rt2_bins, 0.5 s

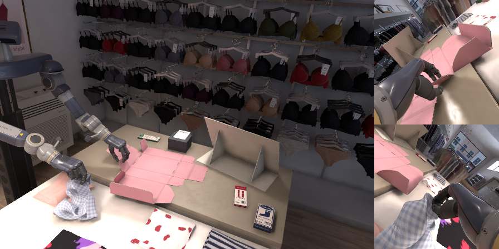R 683 -162 114, 33 10 -94, 90 28 34, 0, tips 18 45 122, 23 55 125, 6 54 125, -10 43 55, -22 42 50. L 653 123 58, 25 6 -97, -95 -19 -26, 22, tips 15 -26 124, 24 -64 125, 4 -63 125, -10 -40 60, -21 -39 54. Base. Camera 1460 -783 820, -40 82 -41, 88 46 7

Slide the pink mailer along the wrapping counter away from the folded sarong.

0 128 128 128 128 128 128 255 128 128 128 128 128 128 128 128 128 128 128 128 128 128 128 135 127 120 135 93 132 166 128 126 129 128 127 128 129 127 128 128 128 130 128 128 130 128 128 128
